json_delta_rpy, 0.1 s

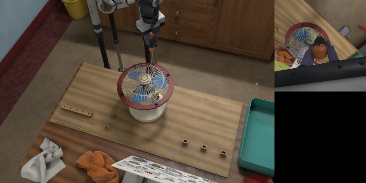R 544 281 374, -1 -1 -100, -68 73 0, 31. Base. Camera 1414 461 1297, -54 -17 -83, -19 98 -8

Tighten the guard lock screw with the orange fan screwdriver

{"arm": {"position": {"x": -0.1, "y": 0.3, "z": 0.5}, "rotation": {"roll": -0.1, "pitch": -0.1, "yaw": -5.9}, "grip": 0.00}}
